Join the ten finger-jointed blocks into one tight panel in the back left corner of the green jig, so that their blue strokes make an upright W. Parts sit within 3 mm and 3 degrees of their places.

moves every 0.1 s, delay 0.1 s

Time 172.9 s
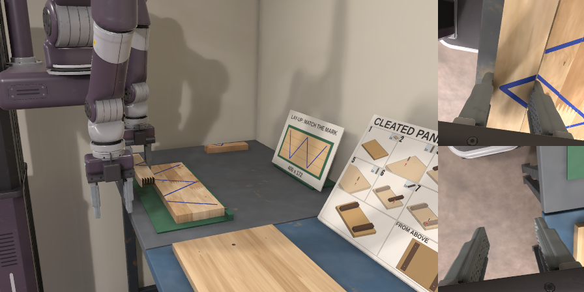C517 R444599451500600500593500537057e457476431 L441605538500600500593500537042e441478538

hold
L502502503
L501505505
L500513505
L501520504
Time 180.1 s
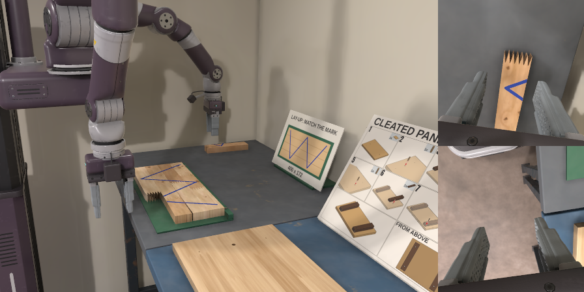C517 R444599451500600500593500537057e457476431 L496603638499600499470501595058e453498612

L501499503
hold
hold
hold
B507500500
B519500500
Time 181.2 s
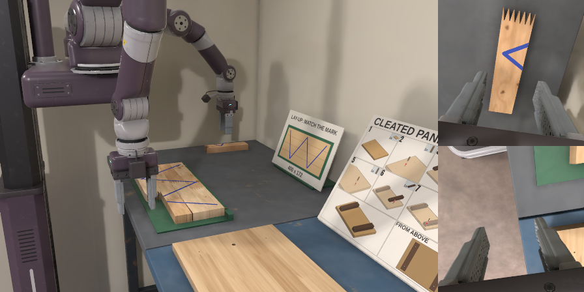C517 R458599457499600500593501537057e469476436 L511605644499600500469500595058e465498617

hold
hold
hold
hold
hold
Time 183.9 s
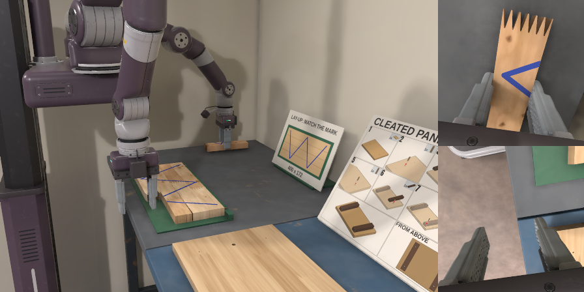C517 R456599456500600500593500537057e469476436 L508616642500600500469500595042e465508617

L496467488500503500500
L492477475500507500500
L488489458500512501500
L485495445500516501500
L483499437499519501500
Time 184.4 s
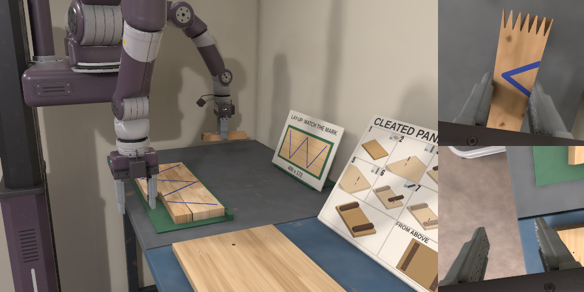C517 R456599456500600500593500537057e469476436 L504606625500600501485499599042e469489609

L482499434499520500500
L481499433499520500500
L481499434499520500500
L482499434499520501500
L482500434499519501500
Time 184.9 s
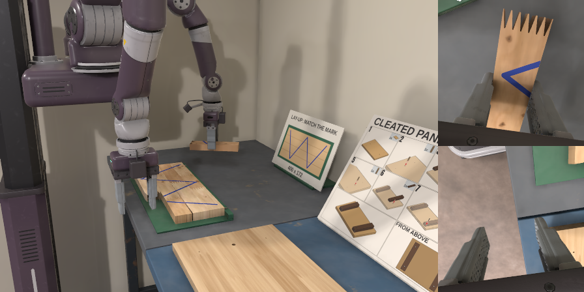C517 R456599456500600500593500537057e469476436 L495605590500600501522499598042e471481586

L482500434499519500500
L482499434499520500500
L481499433499520500500
L482499433499520500500
L482499434499520500500
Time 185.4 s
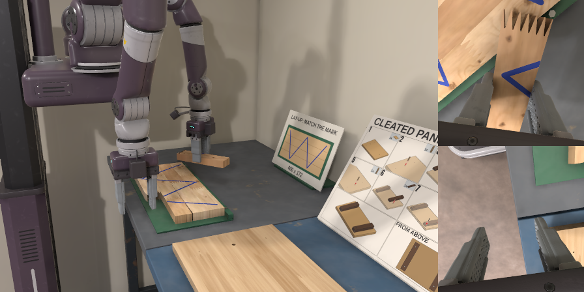C517 R456599456500600500593500537057e469476436 L486605555500600501555499584042e468480559

L482499433499520501500
L482499433499520501500
L482499433499520500500
L482499433499519500500
L482499433499519500500
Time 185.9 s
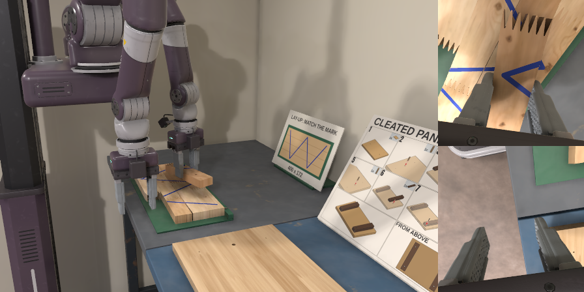C517 R456599456500600500593500537057e469476436 L477605519500600501581499559042e457482533

L484499438498518500500
L486499445498517500500
L490499462499512500500
L494499479499506500500
L497499492
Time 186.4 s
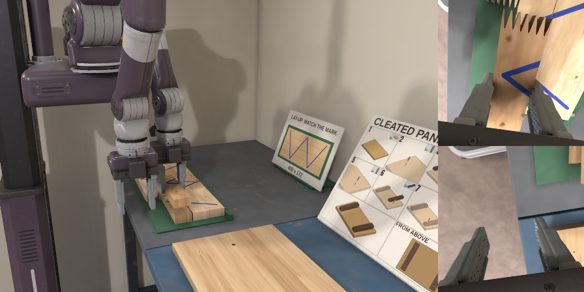C517 R456599456500600500593500537057e469476436 L471606495500600501593499537042e448486520

L500499498499501500500
L500499500
hold
hold
B492500500
B479500500
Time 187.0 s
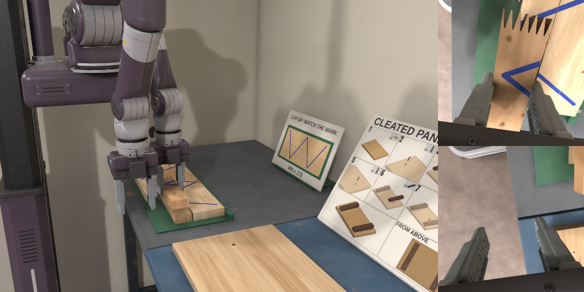C517 R456599456500600500593500537057e468476436 L470606495500600500593500536042e446486520

B470500501
B472500501
B483500500
hold
hold
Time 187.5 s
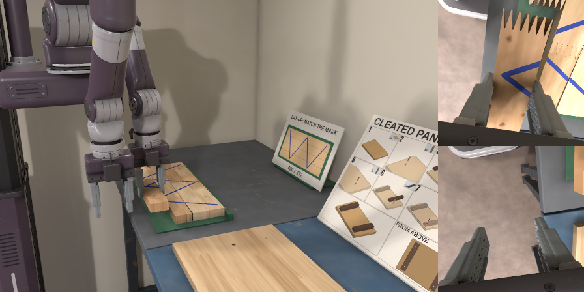C517 R443599451501600501593499537057e459476432 L457605490501600500593499537042e437486516

hold
hold
hold
hold
hold
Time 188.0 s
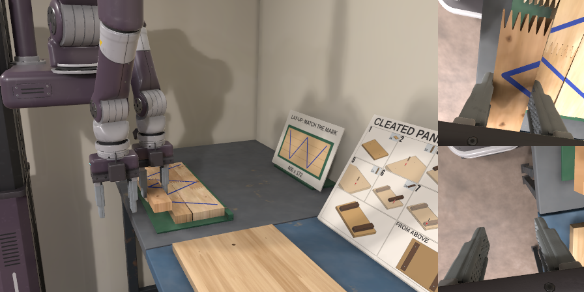C517 R445599452500600500593500537057e459476432 L460605491500600500593500537042e437486516

hold
hold
L502502504
L502505506
L501513506
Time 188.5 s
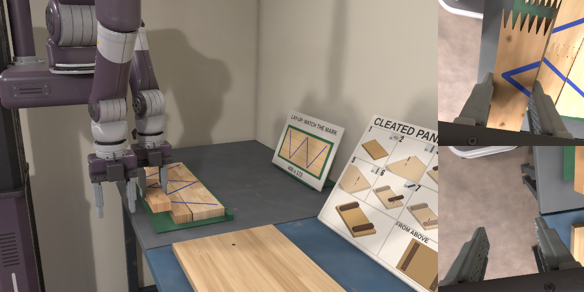C517 R446599452500600500593500537057e459476432 L460606491500600500593500537042e438487517

L501521505
L501525504
L501524502
L500516501
L499509501500500500515
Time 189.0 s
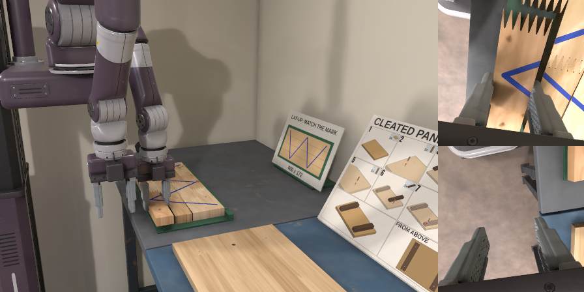C517 R445599452500600500593500537057e459476432 L461618493500600500593500537042e439498516

L499503500500500500505
hold
hold
L501499502
L500493502
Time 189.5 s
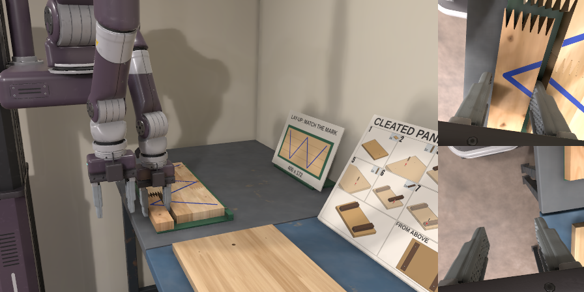C517 R445599452500600500593500537057e459476432 L461619493500600500593500537047e439499516

L498488501
L499487501
L499489501
L500493500
hold
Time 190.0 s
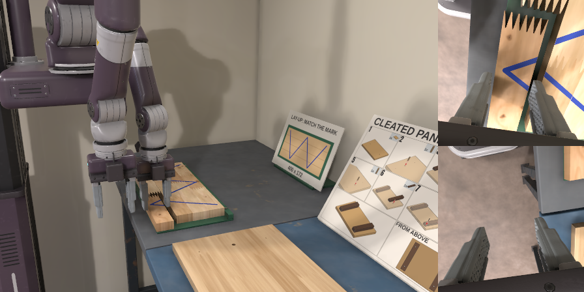C517 R445599452500600500593500537057e459476432 L461614493500600500593500537047e439494517

hold
L499499501500500500462
hold
hold
hold
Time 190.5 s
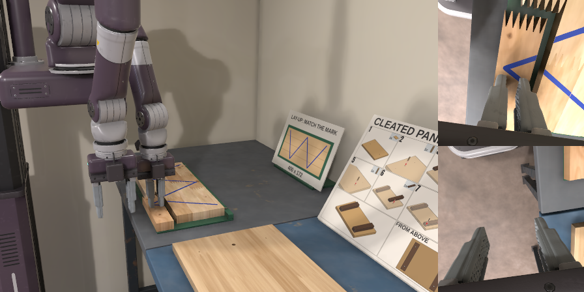C517 R445599452500600500593500537057e459476432 L461614493500600500593500537008e439494517

hold
L499503500
L498505500
L500504501
L503501502
